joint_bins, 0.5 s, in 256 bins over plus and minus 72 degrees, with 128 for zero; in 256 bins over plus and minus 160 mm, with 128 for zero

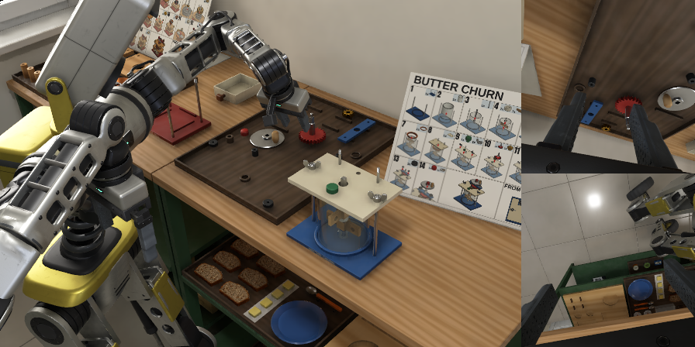R joints 117 57 -70 130 -49 110 -162, 250 -198 332, 0 0 -100, -91 41 0, 110. L joints 123 80 -114 131 79 -108 123, 334 393 207, 11 43 -90, -97 22 -1, 46. Torso joints 437. Base. Camera 756 -806 970, -33 75 -58, 93 35 -7

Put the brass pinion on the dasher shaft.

128 128 128 128 128 128 128 255 123 154 131 114 109 135 92 106 128 128 128 128
